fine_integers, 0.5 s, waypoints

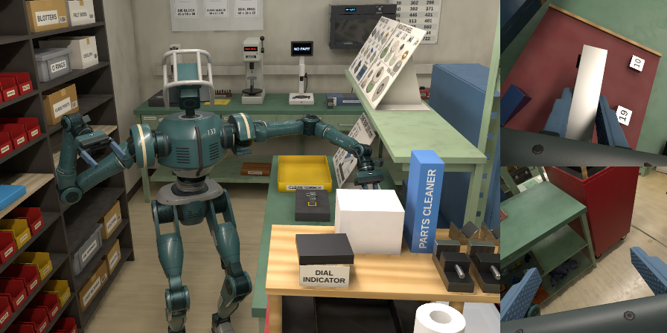R 291 -356 345, 71 48 -52, 57 -82 1, 110. L 462 619 84, 58 -7 -81, -13 -99 0, 28. Base. Camera 1907 -429 887, -88 32 -35, 35 94 -2
29079,-35599,34542,-23981,-7566,-13586,11000,46174,61900,8384,29470,-1871,9573,2784,0,0,0

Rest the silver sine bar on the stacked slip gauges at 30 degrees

29029,-35667,34516,-23972,-7560,-13595,11000,31684,49828,11508,26463,-4656,13073,18,7,5,-5
